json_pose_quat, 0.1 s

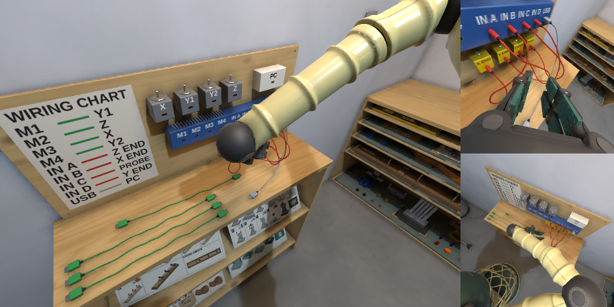R 659 -267 977, 40 -68 -62, -85 -52 2, 28. Camera 277 96 1387, 64 -42 -64, -55 -84 1
{"arm": {"position": [0.659, -0.267, 0.977], "rotation": [0.221, 0.786, -0.437, 0.377], "gripper": 0.028}}

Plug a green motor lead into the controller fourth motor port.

{"arm": {"position": [0.668, -0.245, 0.954], "rotation": [0.250, 0.753, -0.485, 0.368]}}
